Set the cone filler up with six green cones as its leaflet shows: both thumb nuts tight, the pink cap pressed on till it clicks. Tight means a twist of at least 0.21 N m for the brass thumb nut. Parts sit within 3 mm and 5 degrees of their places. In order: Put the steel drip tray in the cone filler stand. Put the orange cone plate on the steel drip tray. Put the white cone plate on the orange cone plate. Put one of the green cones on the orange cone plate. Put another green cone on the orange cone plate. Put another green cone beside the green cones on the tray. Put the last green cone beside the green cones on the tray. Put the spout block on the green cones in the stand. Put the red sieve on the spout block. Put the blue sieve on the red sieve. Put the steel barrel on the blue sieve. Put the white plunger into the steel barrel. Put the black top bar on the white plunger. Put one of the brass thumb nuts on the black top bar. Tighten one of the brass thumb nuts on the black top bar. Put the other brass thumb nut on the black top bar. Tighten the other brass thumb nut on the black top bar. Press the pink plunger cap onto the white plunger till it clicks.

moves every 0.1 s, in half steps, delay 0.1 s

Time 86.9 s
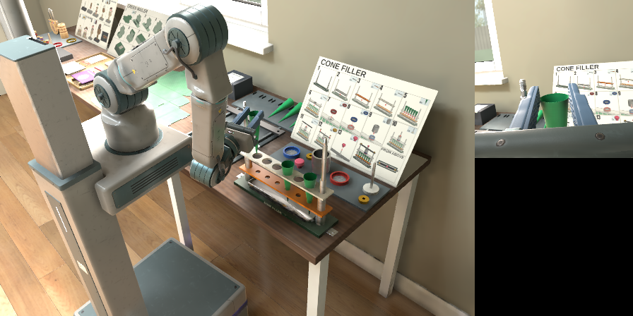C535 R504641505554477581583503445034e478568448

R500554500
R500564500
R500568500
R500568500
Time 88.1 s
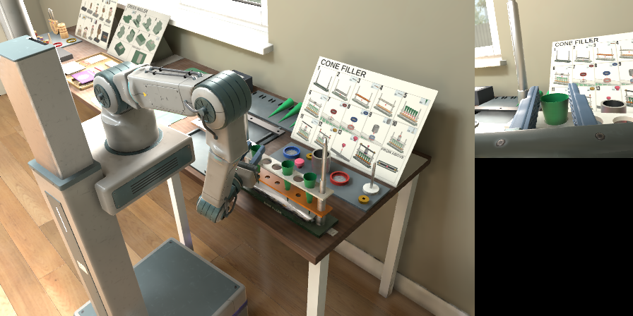C535 R505668505554476581584503445034e487598441

hold
hold
hold
R500500500500500500514
R500500500500500500505
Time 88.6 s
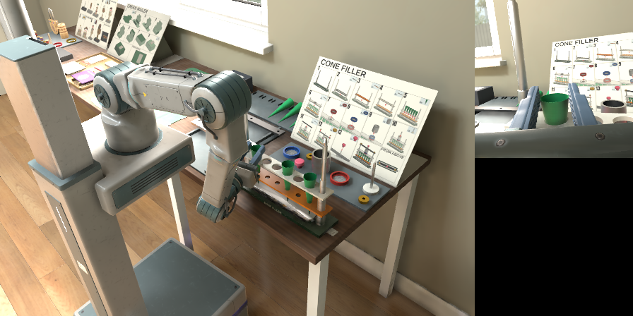C535 R505668505554476581584503445034e487598441

R500500500500500500496
hold
hold
hold
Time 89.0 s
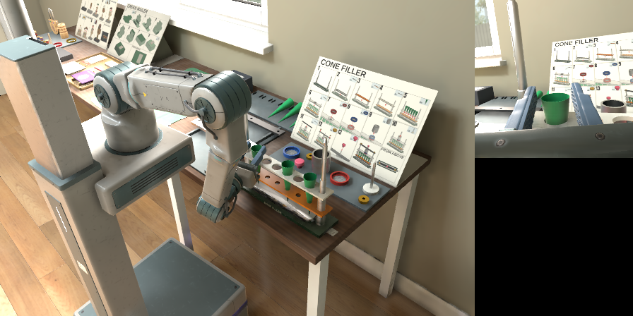C535 R505668505554476581584503445041e487598441

hold
R495490494
R491476487
R489454480498502499503
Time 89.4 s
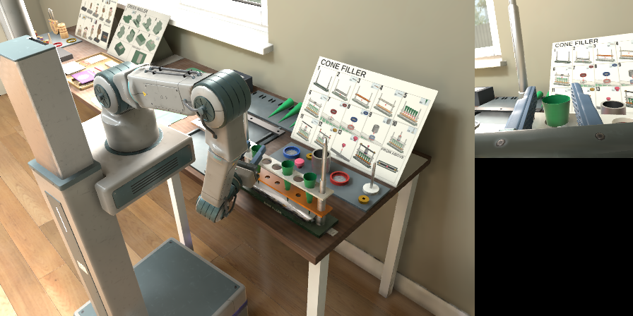C535 R504665504554476581584503445041e486595440

R491436474496502501500e461422491
R504428480491500502496e449402496
R520428489485500502500e458392521
R545434511478500504500e475386557
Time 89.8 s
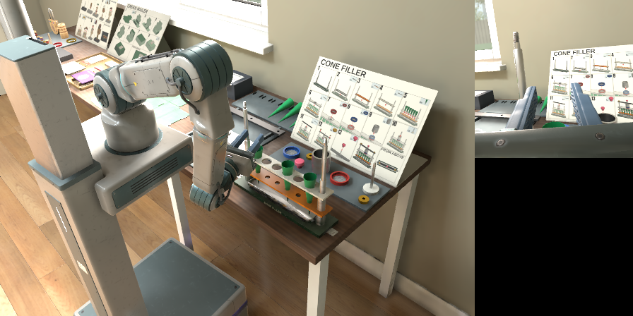C535 R505651500555483582583500444040e477575442

R566442532473502507500
R578456546471504508500
R582470555470506510500
R584482564470510510503
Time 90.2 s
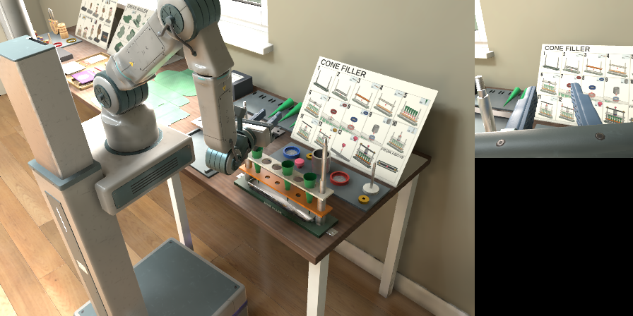C535 R521641509557504582582493443040e474552461

R583490572472512511500
R578496575473514513496
R573502579473516515500
R565508585474518517500
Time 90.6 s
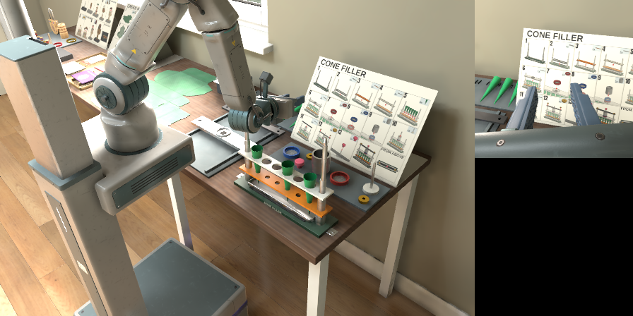C535 R538640526563526573577488438039e473542480

R555516589475518520500
R542522593477518522500
R530528596477516522500
R517534599479514523500
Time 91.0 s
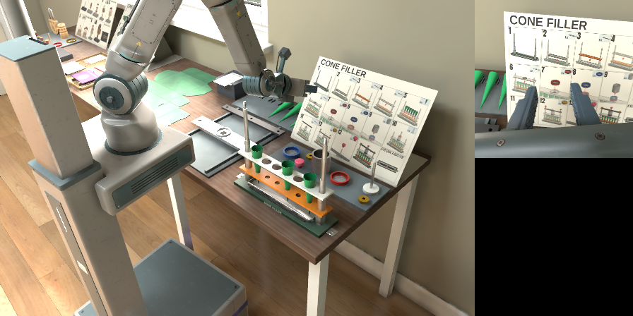C535 R548644546565547559571488431039e472538498

R505540597478514525500
R493544596480514527500
R483544595482512528500
R477548595482508526500
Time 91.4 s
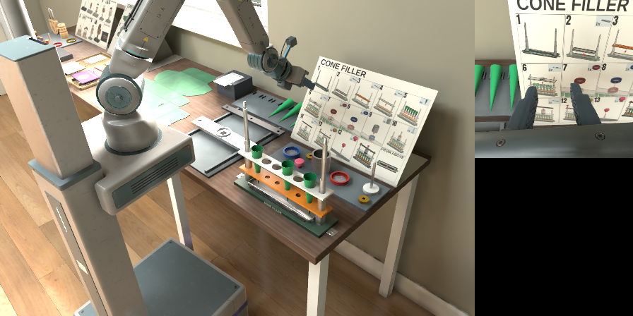C535 R548654567559568545566491426039e472540516

R473550592482506526500
R468552591482506526500
R466550588482504526500
R464550588485502525500
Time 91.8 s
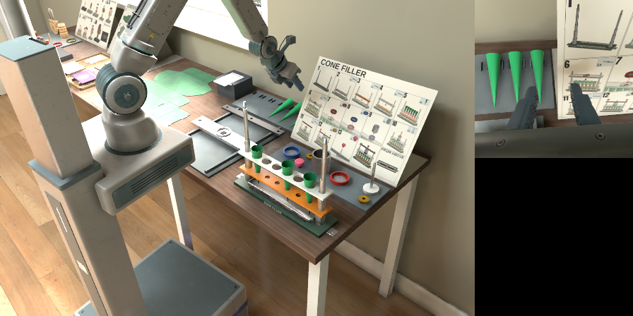C535 R541665587545583532565494424039e471545537

R464554588485502523500
R469556587485502523500
R475558586488500521500
R487562582490498520500
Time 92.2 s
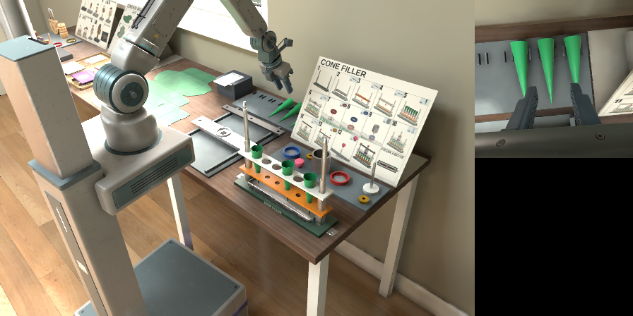C535 R534678607530593523565498424039e471557555

R496564580491498516500
R510564572493500510500
R520560562496500507500
R521544542
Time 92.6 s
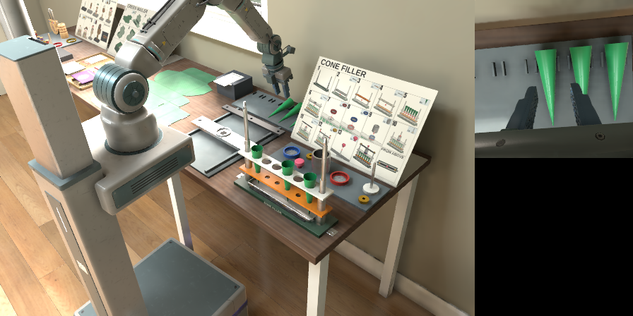C535 R536692622521596517565499424039e476575566

R516526523
R507510510
hold
R500500500
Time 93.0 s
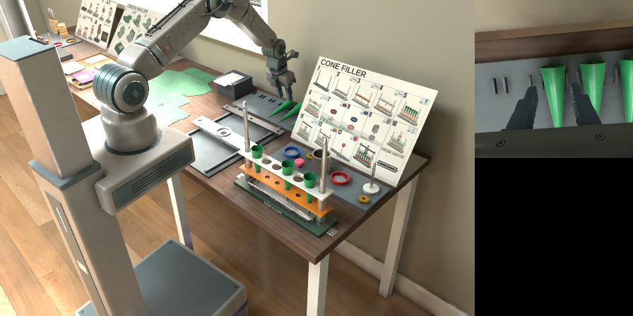C535 R538696626520596517565500424039e478581568

hold
R502500501499500502507
R507506506
R513516512
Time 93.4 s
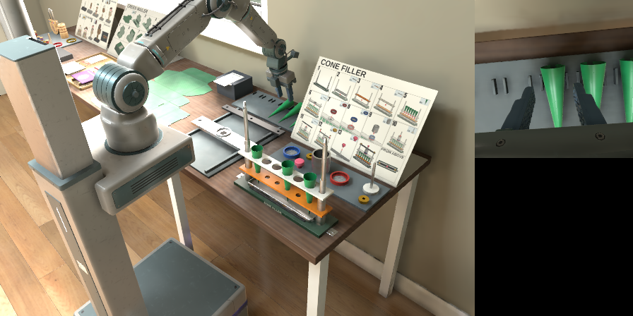C535 R538696626520597517565500424046e478582568

R521526521
R528532525
R525528522
R516520515
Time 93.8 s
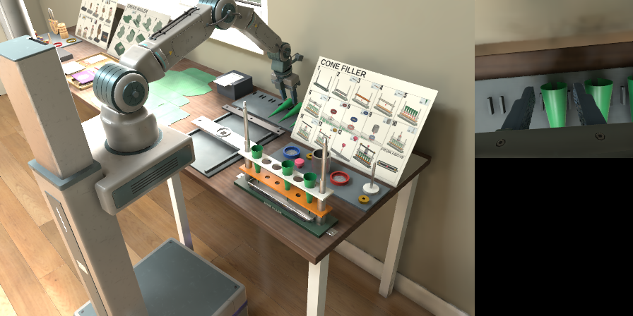C535 R544702631519597517565500424046e481593570

R508510507
hold
hold
hold
R500500500501500498496
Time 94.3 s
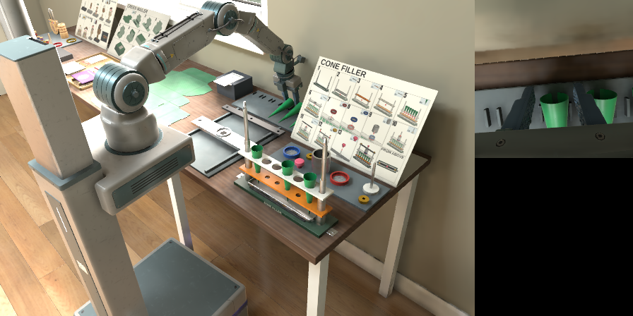C535 R545704632520597517565500424046e482595570

hold
R500500500500500500496
R500500500500500500496
R500500500500500500496
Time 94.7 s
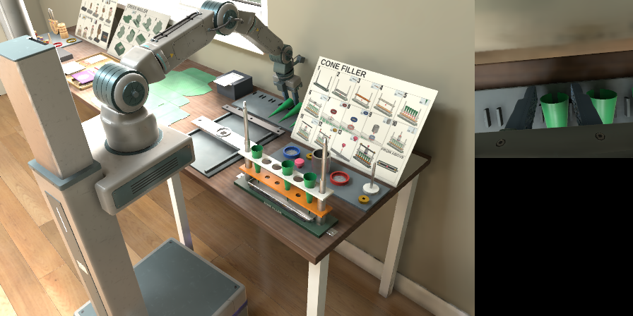C535 R545704632520596517565500424038e481595570

R500498500500500500496
R500498500500500500496
R500500500500500500496
hold
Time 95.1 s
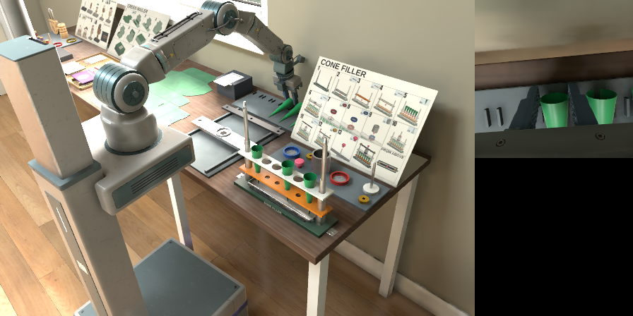C535 R545704632520596517565500424034e481595570

R500500500500500500496
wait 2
R492492493
R484482485
R478470477
R477464471500498500500
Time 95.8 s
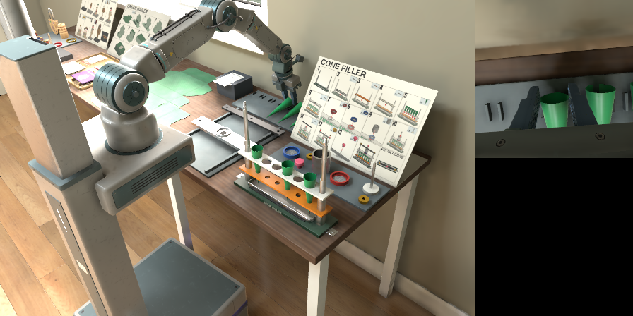C535 R542701630521596517565500424034e480588569

R484456460501498496500
R494448450502498492500
R503436438502496486500
R512428429503496482500
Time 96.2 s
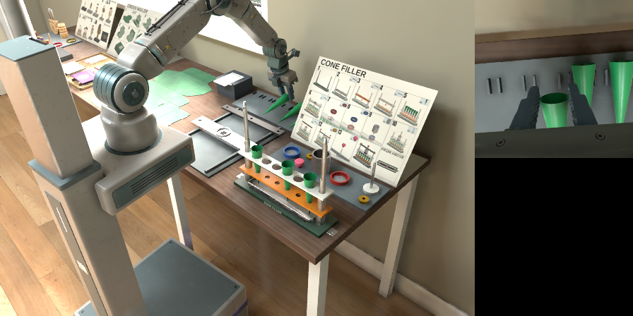C535 R540690620525595519567498426034e477572563

R515422425506494479500
R517422426509492478500
R517424426509492476500
R517424426511490476500
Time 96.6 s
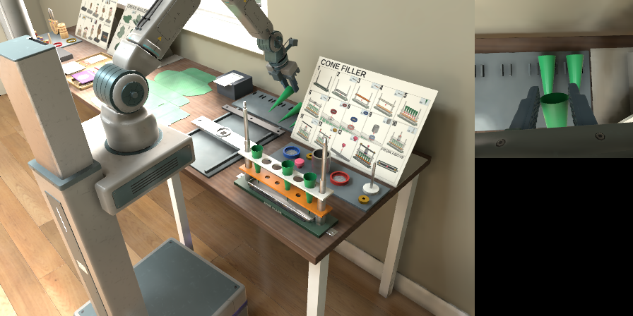C535 R543673604539588526569490429034e472554550

R517420428512488474500
R515418427514488475500
R508420428514488473500
R505420424516486473500
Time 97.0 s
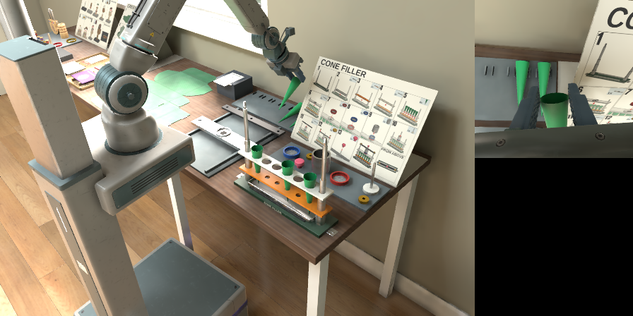C535 R546655588553576538573483433034e468541531

R499422425516486473500
R497424424518486474500
R491430423518486474500
R486434419518486474500
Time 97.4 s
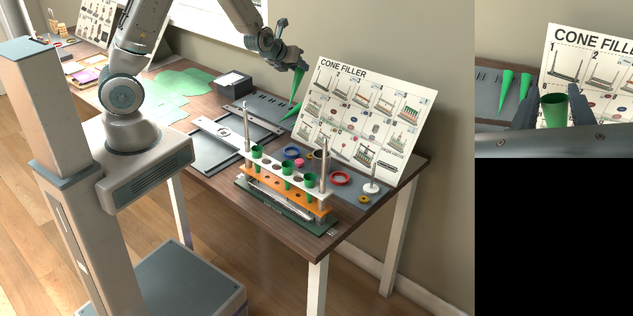C535 R545638571562559552575475439034e462532511

R476440416517486476500
R471448413519486478500
R466460409520486483500
R460472407521488485500
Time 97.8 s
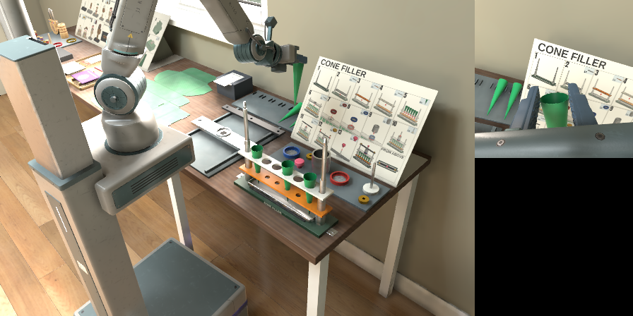C535 R539625552565540565576470443034e454528499

R456484406522490488500
R454496406523492492500
R454506406526494495500
R454514408530494498500
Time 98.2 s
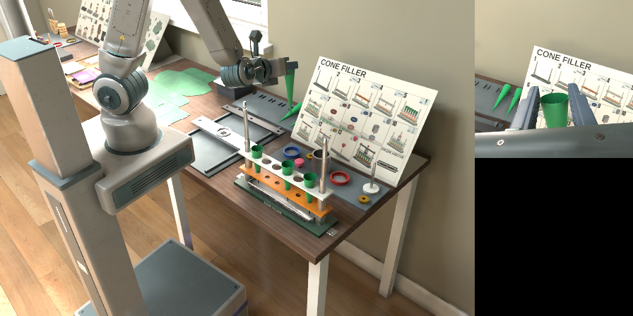C535 R529622532562523575578473443034e456530488

R455524410534496499500
R457534412537498500500
R459542417537498502500
R464546423535500502500
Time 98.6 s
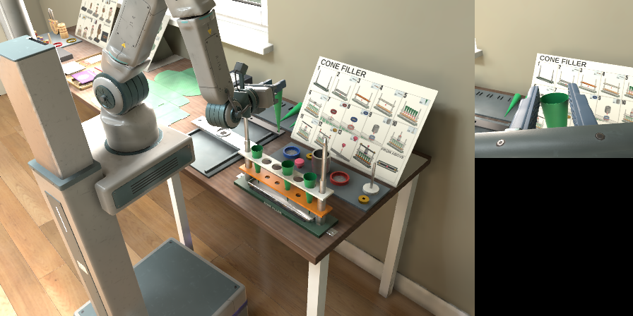C535 R519627512560502580579488440034e467542469

R472548438530500503500
R480548455523500500500
R487540471515502500500
R492528485
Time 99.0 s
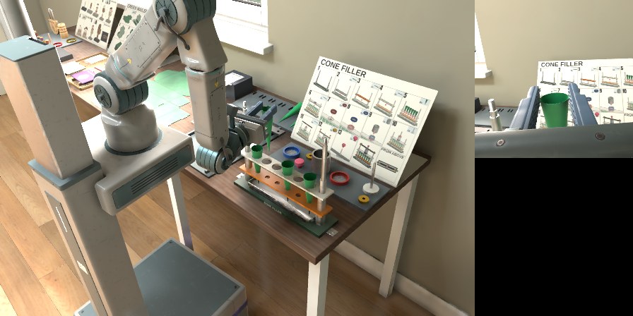C535 R513636500560486578579501439034e475559453

R495514494502500501500
R498506499
hold
hold
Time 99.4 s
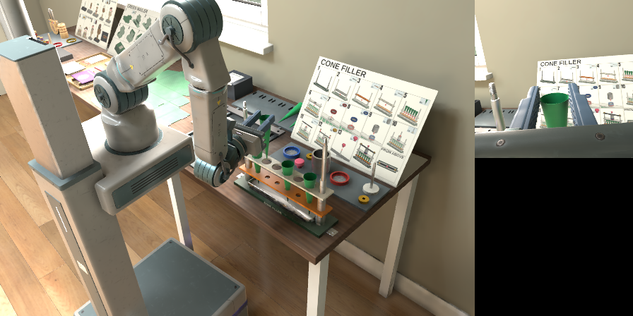C535 R512639498561485578579503439034e475561452

R500508500
R500520500
R500538500
R500552500
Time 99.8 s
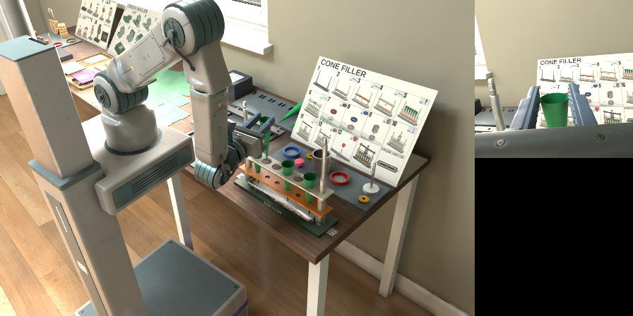C535 R512642498561485578579503439034e478566450

R500560500
R500562500500500500500
R500562500
R500558500
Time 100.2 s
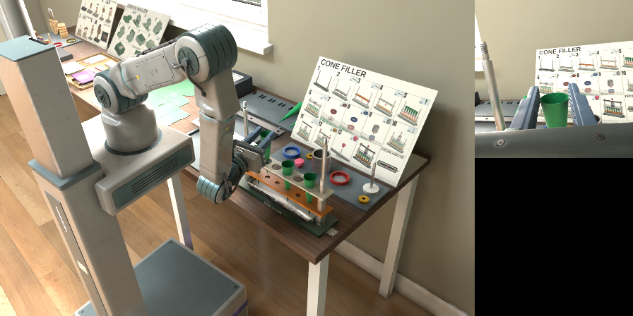C535 R512655498561484578579503439034e483580445

R500544500
R500530500
R500522500
R500516500
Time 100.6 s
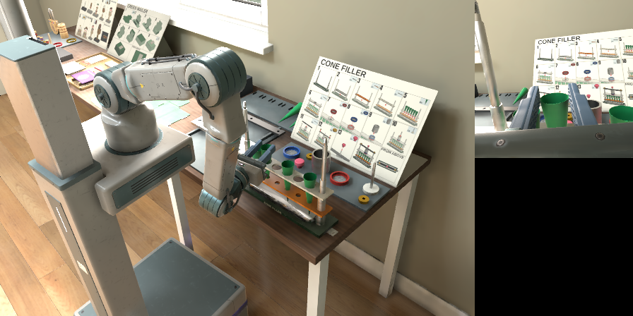C535 R512664498561485578579503439034e485588443

R500508500
hold
hold
R500500500500500500514
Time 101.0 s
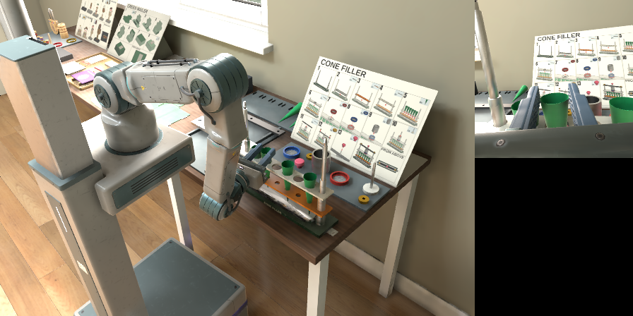C535 R512666498561485578579503439034e486589443

R500500500500500500505
R500500500500500500496
R500500500500500500496
hold
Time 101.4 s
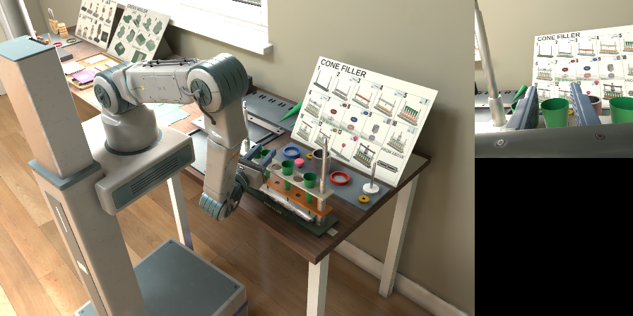C535 R512666498561485578579503439043e486589443

hold
hold
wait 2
R495488494
R493476490
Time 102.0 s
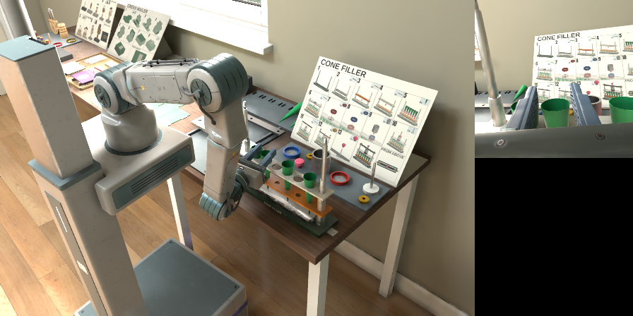C535 R512666498561485578579503439039e485588443

R491468489
R495464490498500501500
R507456496491500504500
R521450506482502503500
